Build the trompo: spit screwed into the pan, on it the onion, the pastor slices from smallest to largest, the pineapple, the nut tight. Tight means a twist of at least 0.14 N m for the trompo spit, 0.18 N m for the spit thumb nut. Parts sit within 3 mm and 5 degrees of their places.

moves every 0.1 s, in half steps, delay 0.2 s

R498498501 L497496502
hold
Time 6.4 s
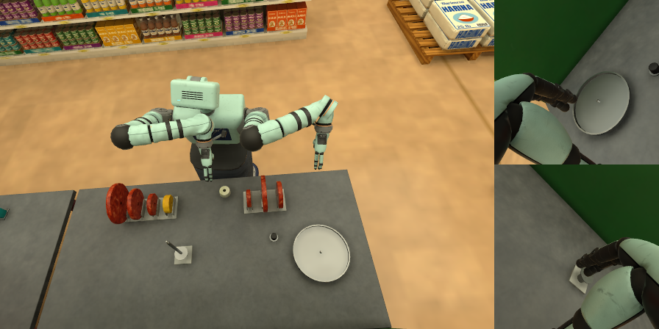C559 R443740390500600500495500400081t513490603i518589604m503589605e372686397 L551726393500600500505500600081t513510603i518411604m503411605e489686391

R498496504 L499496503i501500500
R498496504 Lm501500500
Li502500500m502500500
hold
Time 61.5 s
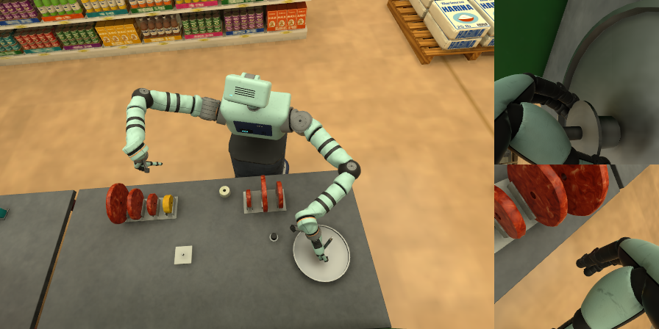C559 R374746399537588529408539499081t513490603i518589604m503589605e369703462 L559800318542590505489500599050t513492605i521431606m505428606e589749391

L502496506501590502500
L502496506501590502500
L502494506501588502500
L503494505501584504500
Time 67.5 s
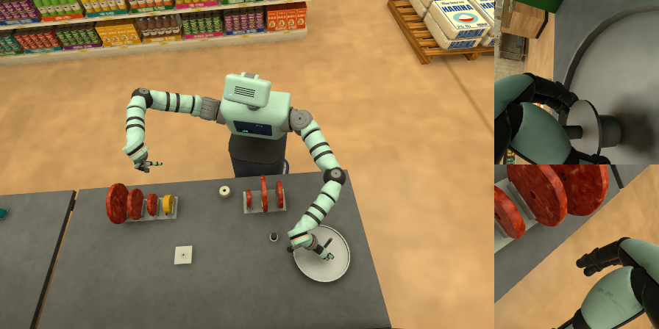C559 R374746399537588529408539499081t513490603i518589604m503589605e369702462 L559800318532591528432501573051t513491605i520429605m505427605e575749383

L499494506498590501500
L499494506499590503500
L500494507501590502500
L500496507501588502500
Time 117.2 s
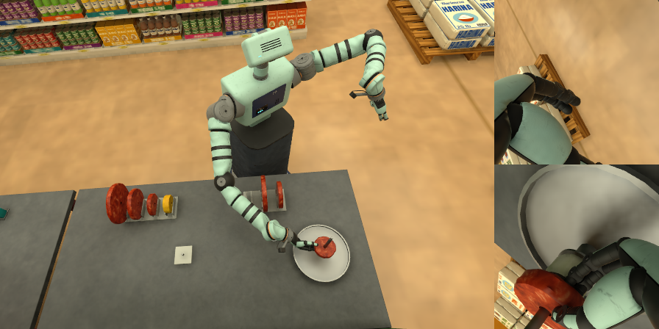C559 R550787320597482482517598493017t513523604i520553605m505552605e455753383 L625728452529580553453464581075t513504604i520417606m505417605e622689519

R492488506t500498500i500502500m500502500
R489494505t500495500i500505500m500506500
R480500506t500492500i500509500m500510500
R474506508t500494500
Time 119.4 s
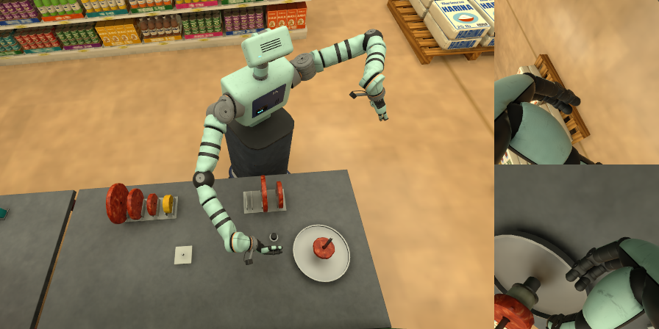C559 R509783316600501505499600504037t513514605i520564605m505564605e434741380 L625728452529580553453464581075t513504604i520417606m505417605e622689519

R380480510504486531500
R381482514502488530500
R383484520502488530500
R383486525500490532500
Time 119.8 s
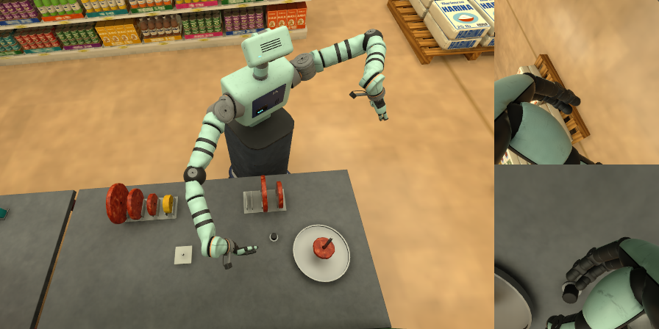C559 R483780316596523516476597506039t513514605i520565605m505565605e427731379 L625728452529580553453464581075t513504604i520417606m505417605e622689519

R384486529500492532500
R385486534500494532500
R387486537498496533500
R386488540498496533500
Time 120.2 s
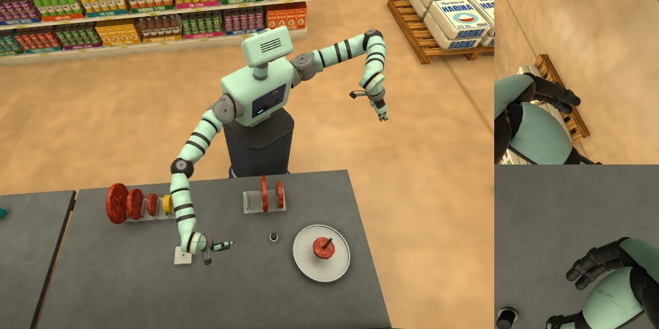C559 R456778321587543522455589504039t513513605i520565605m505566605e416722383 L625728452529580553453464581075t513504604i520417606m505417605e622689519

R389488543500496532500
R390488545499498530500
R389488547497498531500
R392488551497500531500
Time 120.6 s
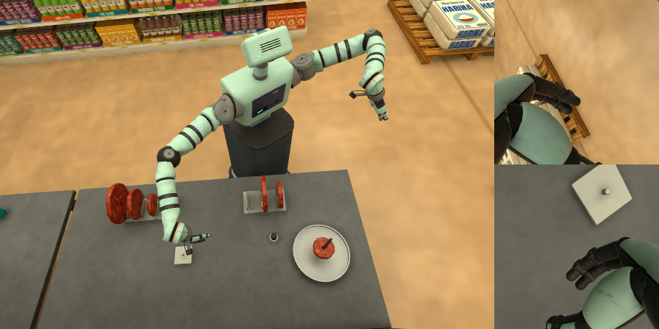C559 R431777329574563524435576502039t513513605i520565605m505566605e404712391 L625728452529580553453464581075t513504604i520417606m505417605e622689519

R394490554496500529500
R395490556496500529500
R397490559495502528500
R400490562495502528500
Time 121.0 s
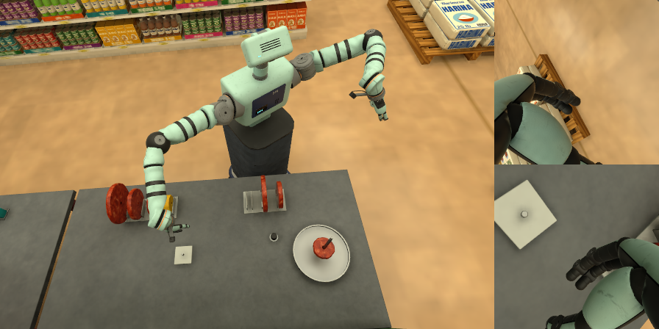C559 R406776340558579521419559500039t513513605i520565605m505566605e396701402 L625728452529580553453464581075t513504604i520417606m505417605e622689519

R402490565494502526500
R405490570493502525500
R409490575489502522500
R416490580485502517500e497452558
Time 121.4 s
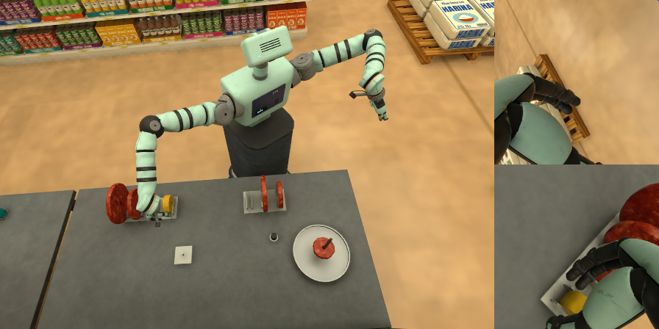C559 R383775353541590517409541499039t513513605i520565605m505566605e393690412 L625728452529580553453464581075t513504604i520417606m505417605e622689519

R429488581483502514500e497458558
R452490565485500510500
R472494544491498504500
R489496522496498501500
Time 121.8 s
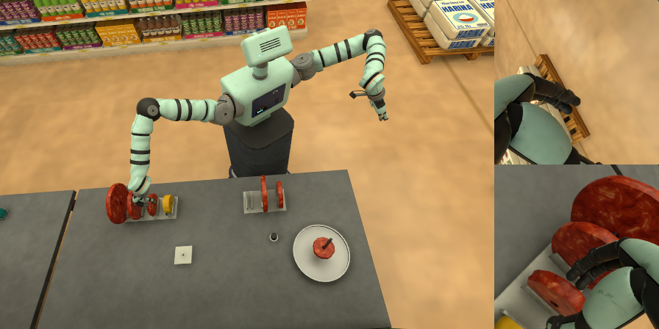C559 R364773370528596506404528497039t513513605i520565605m505566605e393679425 L625728452529580553453464581075t513504604i520417606m505417605e622688519

R497496507498500501500
hold
hold
R499504503
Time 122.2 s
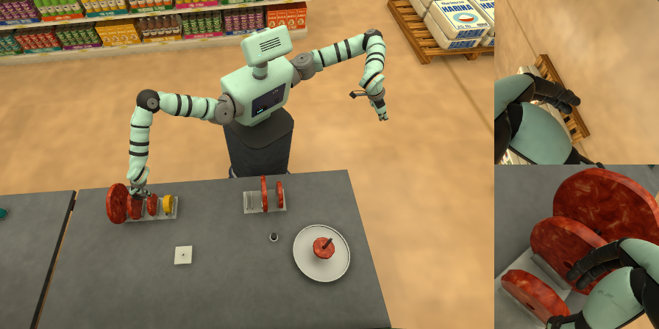C559 R361773375526597502404526495039t513513605i520565605m505566605e393676429 L625728452529580553453464581075t513504604i520417606m505417605e622689519

R499516503
R499530503
R499540503
R498542501
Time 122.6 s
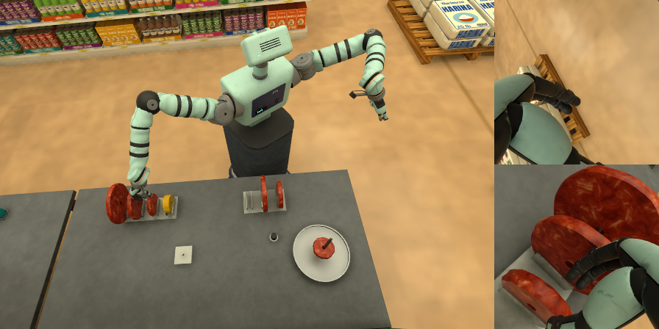C559 R361775375526597502404526495039t513513605i520565605m505566605e393677428 L625728452529580553453464581075t513504604i520417606m505417605e622688519

R498536501
R499522503
R502510503
hold
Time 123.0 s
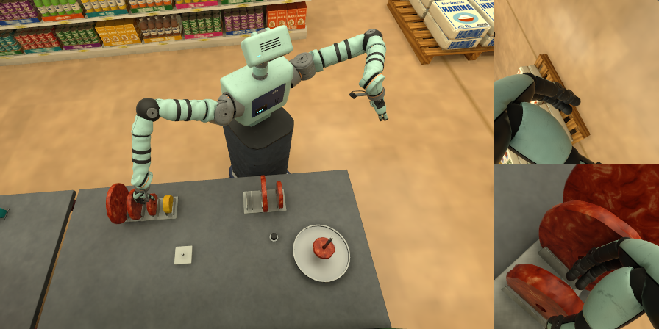C559 R360784375526597502404526495039t513513605i520565605m505566605e392682423 L625728451529580553453464581075t513504604i520417606m505417605e622688519

hold
hold
Rt500505500i500495500m500495500
hold
R499498503t500505500i500495500m500495500
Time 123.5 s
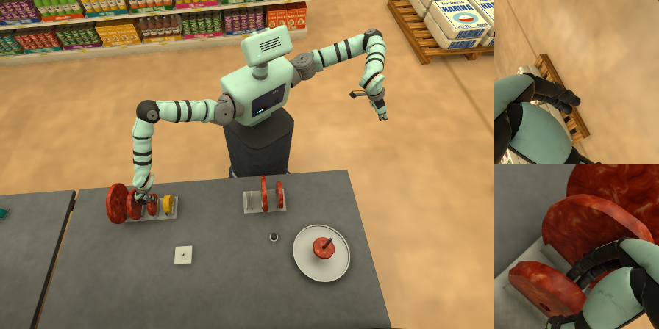C559 R360786375526597502404526495039t513513605i520565605m505566605e392682422 L625728452529580553453464581075t513504604i520417606m505417605e622688519

Rt500505500i500495500m500495500
Rt500504500i500495500m500495500
Rt500504500i500495500m500495500
Rt500505500i500494500m500495500
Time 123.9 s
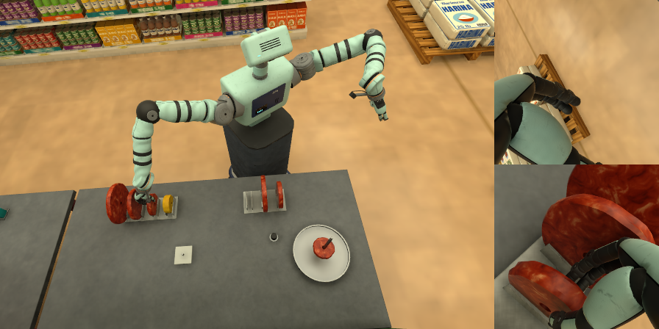C559 R360786375526597502404526495028t513519605i520559605m505560605e392682422 L625728452529580553453464581075t513504604i520417606m505417605e622688519

Rt500505500i500494500m500495500
Rt499500500i500499500m500495500
Rt500505499i499497499m500498499
Rt501513496i499495498m500496498
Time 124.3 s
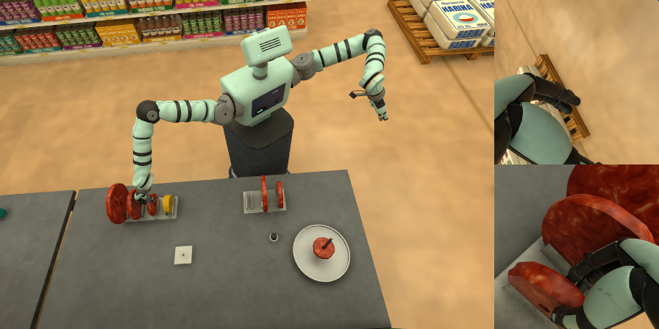C559 R360786375526597502403526495019t513522605i521554606m505554606e392682422 L625728452529580553453464581075t513504604i520417606m505417605e622688519

Rt502519493i498492497m499494496
Rt502519494i499491497m499493497
Ri498490497m499491497
Rm500491497
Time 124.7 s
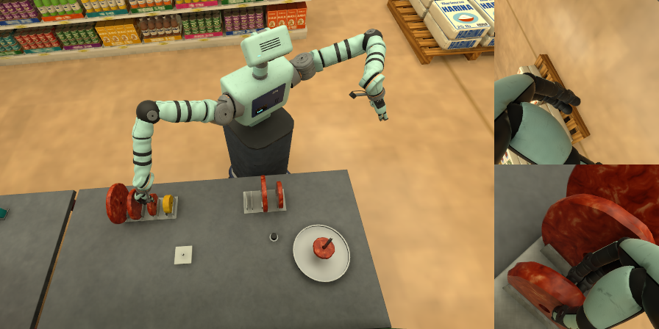C559 R360786375526597502403526495017t513524604i520553605m505553605e392682422 L625728452529580553453464581075t513504604i520417606m505417605e622688519

hold
R501492502i499490497
R501488502
R501478502
R502466503
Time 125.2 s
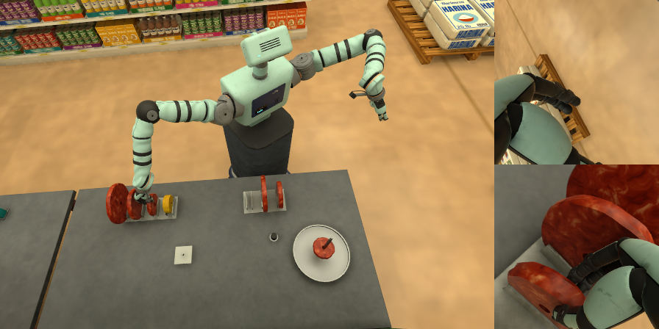C559 R360786375525597502403526495016t513524604i520553605m506553605e392682422 L625728451529580553453464581075t513504604i520417606m505417605e622688519

R501456504
R501456504
R501462502
R499474503
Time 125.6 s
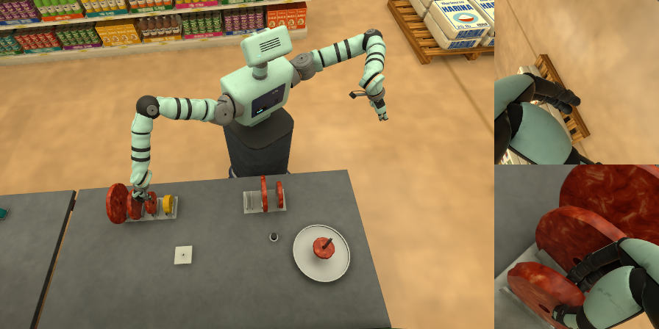C559 R360779375525597502403525495016t513524604i520553605m506553605e392679425 L625728451529580553453464581075t513504604i520417606m505417605e622688519

R499484503
hold
hold
hold
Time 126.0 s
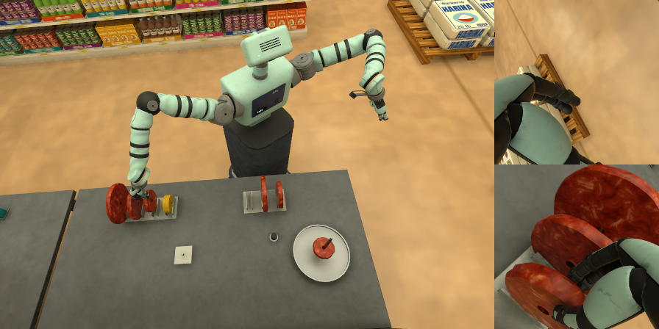C559 R360775375526597502403526495016t513525604i520553606m506553605e393677427 L625728452529580553453464581075t513504604i520417606m505417605e622688519

R506494488499502498500
R512492472
R522488448499504496500e492524478
R532486427500508493500
R540484417500508493500
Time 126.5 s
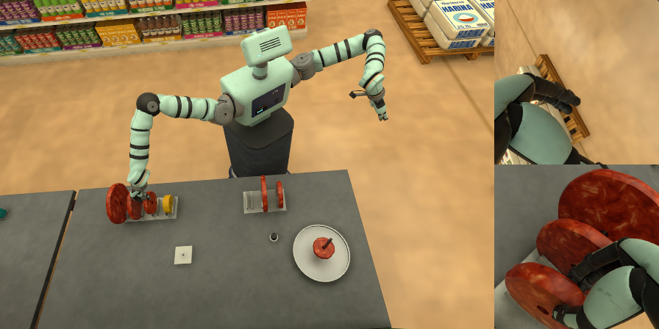C559 R362774372526596501404526496016t513525604i520553606m506553605e393678426 L625728452529580553453464581075t513504604i520417606m505417605e622688519

R547482414499508491500
R551478416499508488500
R555478421498508487500
R560478422498510487500
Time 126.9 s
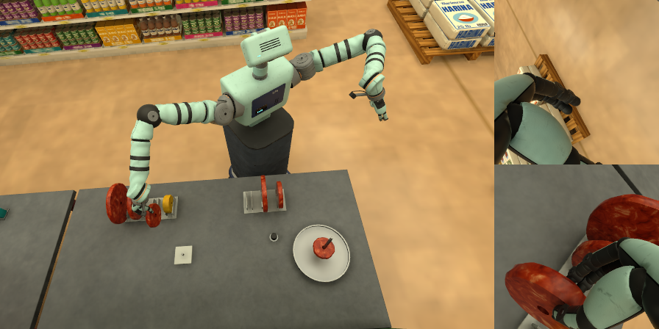C559 R370772353532595500405532502016t513525604i520553606m506553605e392685417 L625728451529580553453464581075t513504604i520417606m505417605e622689519

R565476426497510485500
R569476431497508482500
R572476436496508481500
R577474442495510479500
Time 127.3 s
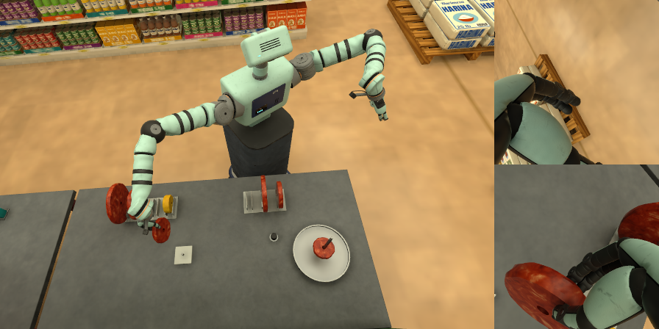C559 R384768335542591497410542509016t513525604i520553606m506553605e394696407 L625728451529580553453464581075t513504604i520417606m505417605e622688519

R580472447495510479500
R584472452496508476500
R587474457495508475500
R589474463493508476500
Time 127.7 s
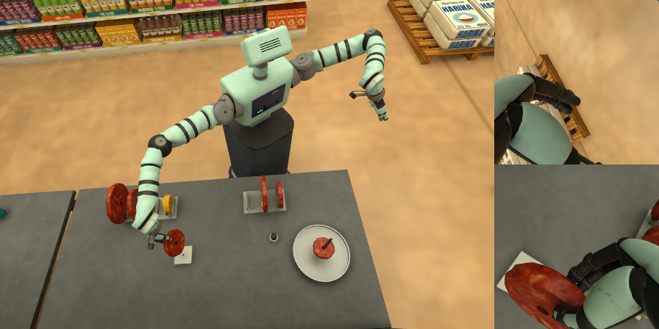C559 R401763321555583492418556514016t513525604i520553606m506553605e400705397 L625728451529580553453464581075t513504604i520417606m505417605e622688519

R590472469492508474500
R592472475493506473500
R593474480493506473500
R596474484492506471500e514504488
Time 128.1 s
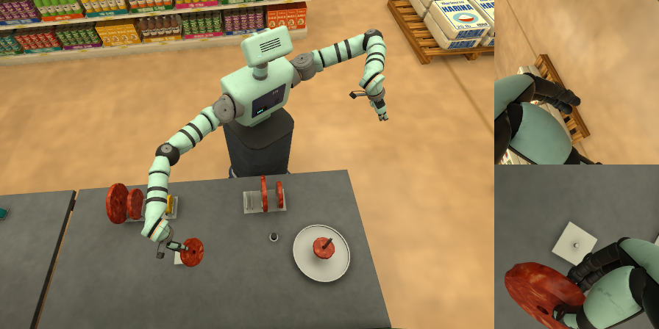C559 R421757311569570484432571516016t513525604i520553606m506553605e407709390 L625728451529580553453464581075t513504604i520417606m505417605e622688519

R597474489492506471500t501516495m499491496e512502492
R598474493491506472500
R597474496491506472500
R598476501492506471500
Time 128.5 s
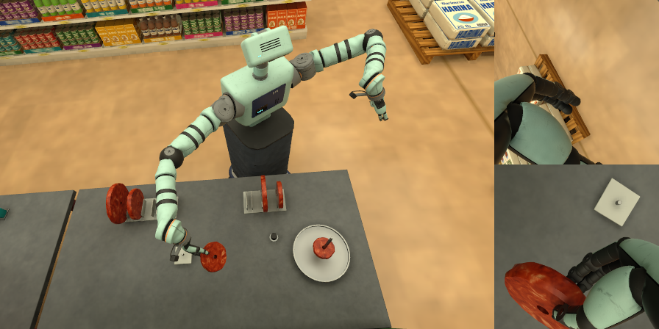C559 R443752306582554478448584515016t513525604i520553606m506553605e410710387 L625728451529580553453464581075t513504604i520417606m505417605e622688519

R600478504491504470500
R599478507490504471500
R600478511491504472500
R601480515491502472500
